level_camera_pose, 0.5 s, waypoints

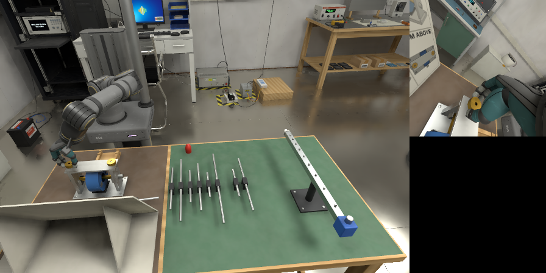R -450 503 540, 0 100 0, -97 0 23, 24, tips 11 20 104, 18 57 105, 3 58 105. Base. Camera 637, -1 60 80, 100 2 0
R387626385500600500403500523024t500500500i500500500m500500500 B500500500

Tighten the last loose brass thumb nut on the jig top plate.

R388626385500600500425500434035t501495500i499506500m500506500
